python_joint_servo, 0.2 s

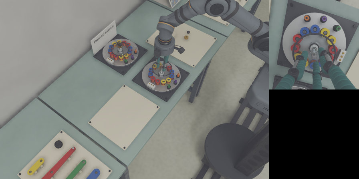R joints 10 -37 51 86 -14 51 -46, 594 168 958, -1 -1 -100, -87 50 0, 30. Torso joints 867. Base. Camera 176 924 2035, 35 -42 -84, -79 -61 -2
arm.servo_j([0.174, -0.653, 0.884, 1.503, -0.242, 0.890, -0.798])
arm.gripper.move(0.030)
torso.move(0.867)
base.move(0.000, 0.000, 0.000)

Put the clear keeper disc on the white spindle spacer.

arm.servo_j([0.178, -0.658, 0.935, 1.505, -0.224, 0.826, -0.777])
arm.gripper.move(0.021)
